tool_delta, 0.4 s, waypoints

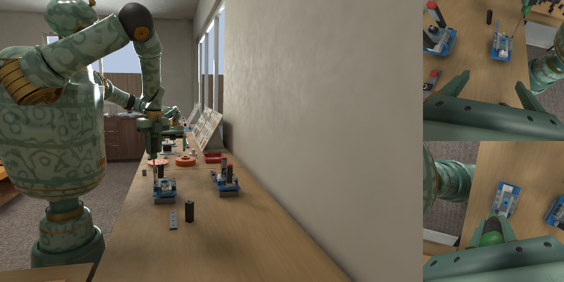R -218 225 944, -4 100 6, 77 -1 63, 29. L -184 277 1187, 8 71 -70, -99 0 -11, 100. Base. Camera 1216, 0 20 98, 100 -1 0

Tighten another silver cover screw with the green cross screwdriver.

R500500494507501413471 L500500500 B500500500
